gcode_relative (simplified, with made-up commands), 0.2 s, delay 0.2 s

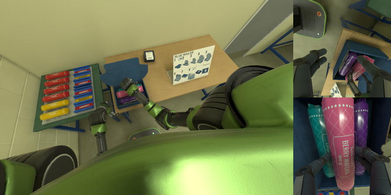R 536 5 96, 0 -1 -100, -100 0 0, 55, tips 0 -35 145, 12 37 146, -12 37 146. L 387 163 143, 17 -28 -95, 97 23 11, 76, tips 0 47 145, 12 -46 146, -12 -46 147. Base. Camera 90 -16 892, 39 -12 -91, -30 -95 0

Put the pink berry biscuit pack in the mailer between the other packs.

T1 G91 G1 X-9.4 Y-0.1 Z-4.2 A0.0 B0.0 C0.0 S39.9
T2 G91 G1 X2.4 Y7.3 Z0.4 A-0.2 B0.1 C1.4 S76.6
